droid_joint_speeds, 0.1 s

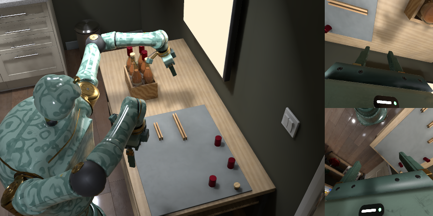R joints 135 5 -96 98 158 -101 119, 346 45 1180, 0 0 -100, 0 100 0, 110. L joints 69 109 -61 95 118 -87 45, 341 666 1079, 29 17 -94, -50 86 0, 52. Torso joints 335. Base. Camera 632 -703 2161, -18 70 -69, 97 23 -1

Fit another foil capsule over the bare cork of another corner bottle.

[0.00, 0.00, 0.00, 0.00, 0.00, 0.00, 0.00, 0.00, -0.20, -0.52, 0.21, 0.10, -0.37, -0.07, 0.63, 0.53, 0.000, 0.000, 0.000, 0.00]
